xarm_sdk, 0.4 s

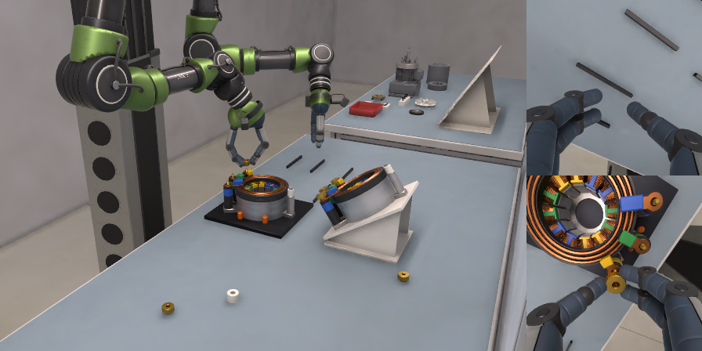R 218 -10 916, 0 -1 -100, -95 -31 0, 12, tips 0 -15 145, 12 14 146, -12 13 146. L 362 259 892, 0 0 -100, 22 -98 0, 26, tips 0 22 146, 12 -21 147, -12 -21 147. Base. Camera 548 -1153 1365, -22 90 -38, 97 24 0
right.set_servo_cartesian([218.3, -10.0, 916.1, 179.9, -0.5, -71.7])
right.set_gripper_position(78)
right.move_thumb(0.0, -15.3, 144.9)
right.move_index(11.5, 13.9, 146.5)
right.move_middle(-11.5, 12.7, 145.9)
left.set_servo_cartesian([361.9, 258.6, 892.4, 179.8, 0.0, 12.6])
left.set_gripper_position(174)
left.move_thumb(0.0, 22.1, 145.5)
left.move_index(11.5, -20.8, 146.7)
left.move_middle(-11.5, -20.6, 146.6)
base.move(0.0, 0.0, 0.0)

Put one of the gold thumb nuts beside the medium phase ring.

right.set_servo_cartesian([219.1, -9.8, 913.2, 179.4, -0.8, -71.1])
right.set_gripper_position(0)
right.move_thumb(0.0, -5.2, 140.9)
right.move_index(11.5, 5.0, 143.4)
right.move_middle(-11.5, 5.7, 143.4)
left.set_servo_cartesian([362.0, 258.5, 892.4, 179.9, 0.0, 12.6])
left.set_gripper_position(173)
left.move_index(11.5, -20.9, 147.1)
left.move_middle(-11.5, -20.7, 147.2)
base.move(0.1, 0.0, 0.0)
